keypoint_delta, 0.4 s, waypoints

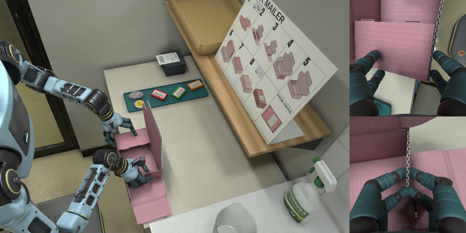R -56 1079 553, 61 79 10, 18 -1 -98, 0, tips 19 -6 129, 19 6 129, -19 6 128, -19 -4 128. L -161 1038 719, 39 92 -9, -86 33 -39, 84, tips 19 48 131, 19 -52 131, -19 -49 131, -19 49 131. Base. Camera 1906, 4 78 63, 100 -6 0

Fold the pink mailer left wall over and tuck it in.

R510491503486510496486510496t500515491i500474483m500474483r500524484 L488510517558472479489492457t499498499i500535498m500502500r500496500 B500500500
